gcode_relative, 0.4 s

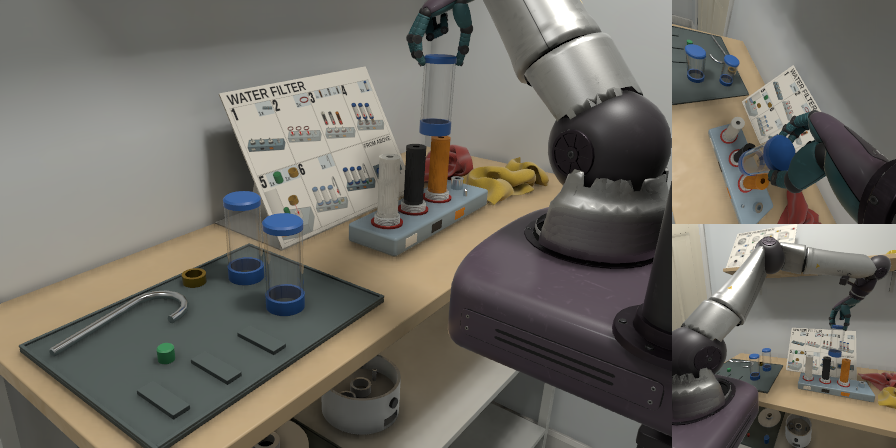R 467 -331 326, -1 0 -100, 81 59 0, 50, tips 15 13 124, 23 79 125, 5 78 125, -10 43 56, -22 42 51. Base. Camera -124 648 484, 60 -70 -39, -76 -65 0

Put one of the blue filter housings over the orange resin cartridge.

G91 G1 X10.0 Y-29.9 Z-9.4 A-0.3 B0.0 C0.8 S34.9
